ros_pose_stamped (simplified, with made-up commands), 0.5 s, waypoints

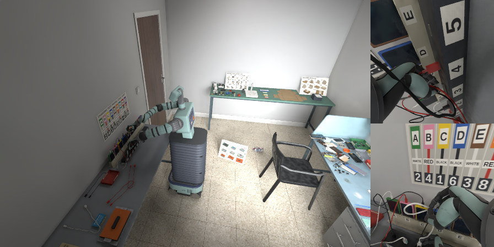R 558 262 1025, 13 71 -69, 99 -4 14, 0, tips 15 32 90, 17 44 92, 5 37 55. L 562 295 838, 5 87 -49, -100 3 -5, 2, tips 12 -32 104, 18 -45 105, 6 -47 105. Base. Camera -368 1616 2147, 19 -81 -55, -97 -22 -1
right_pose: {position: {x: 0.5577, y: 0.2619, z: 1.0249}, orientation: {x: -0.646, y: -0.656, z: -0.323, w: 0.220}}
right_gripper: {position: 0.0000}
right_thumb: {thumb_x: 0.0148, thumb_y: 0.0318, thumb_z: 0.0904}
right_index: {index_x: 0.0167, index_y: 0.0435, index_z: 0.0915}
right_middle: {middle_x: 0.0054, middle_y: 0.0368, middle_z: 0.0546}
left_pose: {position: {x: 0.5620, y: 0.2953, z: 0.8378}, orientation: {x: -0.611, y: 0.610, z: 0.338, w: 0.375}}
left_gripper: {position: 0.0018}
left_thumb: {thumb_x: 0.0121, thumb_y: -0.0316, thumb_z: 0.1038}
left_index: {index_x: 0.0182, index_y: -0.0452, index_z: 0.1052}
left_middle: {middle_x: 0.0056, middle_y: -0.0468, middle_z: 0.1052}
base: {forward: 0.0000, left: 0.0000, turn_left: 0.000}

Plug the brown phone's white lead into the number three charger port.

right_pose: {position: {x: 0.5581, y: 0.2619, z: 1.0248}, orientation: {x: -0.646, y: -0.655, z: -0.323, w: 0.221}}
right_gripper: {position: 0.0005}
right_thumb: {thumb_x: 0.0157, thumb_y: 0.0358, thumb_z: 0.0888}
right_index: {index_x: 0.0170, index_y: 0.0401, index_z: 0.0896}
right_middle: {middle_x: 0.0054, middle_y: 0.0368, middle_z: 0.0545}
left_pose: {position: {x: 0.5609, y: 0.2965, z: 0.8283}, orientation: {x: -0.609, y: 0.612, z: 0.341, w: 0.372}}
left_gripper: {position: 0.0000}
left_thumb: {thumb_x: 0.0170, thumb_y: -0.0615, thumb_z: 0.0877}
left_index: {index_x: 0.0156, index_y: -0.0250, index_z: 0.0943}
left_middle: {middle_x: 0.0044, middle_y: -0.0348, middle_z: 0.0991}
base: {forward: -0.0001, left: 0.0000, turn_left: 0.000}
